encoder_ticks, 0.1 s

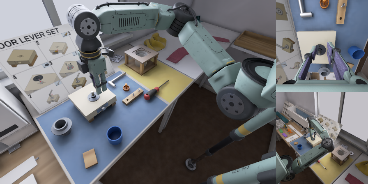R joints 21 108 -81 99 108 -94 -9, 661 257 124, 4 1 -100, -100 2 -4, 32. Torso joints 567. Base. Camera 301 421 504, 44 -50 -75, -72 -69 4
2292,3280,1125,3172,3272,974,1941,32,567,0,0,2048

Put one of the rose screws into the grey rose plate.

2400,3288,1154,3327,3202,1064,2008,18,566,0,0,2048
